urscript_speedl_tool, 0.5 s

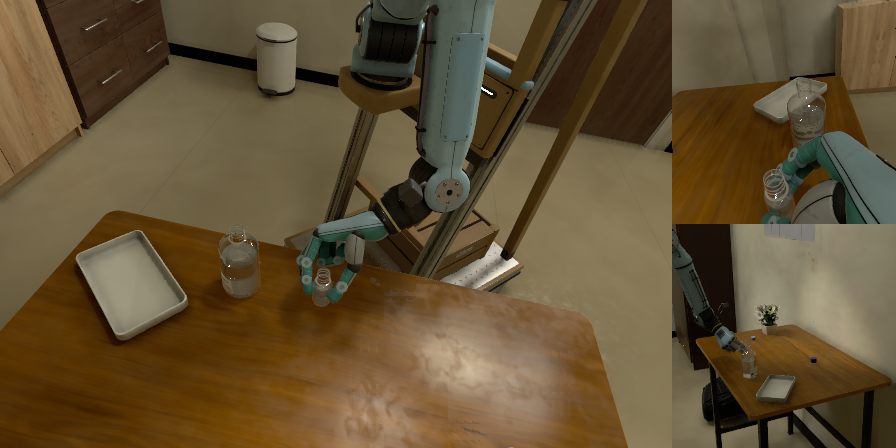R 30 502 363, -25 71 -66, -93 2 37, 21, tips 15 26 125, 24 61 125, 7 64 126, -10 42 56, -22 42 51. Camera 576, 7 71 71, 99 -10 0

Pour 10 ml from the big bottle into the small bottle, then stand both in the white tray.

speedl(in_tool([-0.030, -0.009, 0.038, 0.00, 0.01, 0.00]), a=5)
rq_move(238)
set_thumb([0.000, 0.000, 0.000])
set_index([0.000, 0.000, 0.000])
set_middle([0.000, 0.000, 0.000])
set_ring([0.000, 0.000, 0.000])
set_little([0.000, 0.000, 0.000])
